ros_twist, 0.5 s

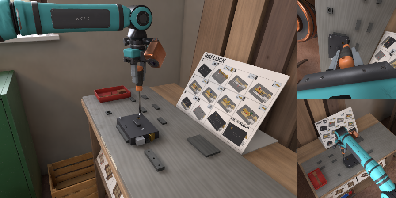R 750 40 208, 0 -1 -100, 91 42 0, 33. Camera 464 -708 478, 37 84 -41, 92 -40 0

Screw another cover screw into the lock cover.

twist: {linear: {x: 0.001, y: -0.004, z: 0.000}, angular: {x: 0.00, y: -0.01, z: -1.00}}
gripper: {position: 0.023}
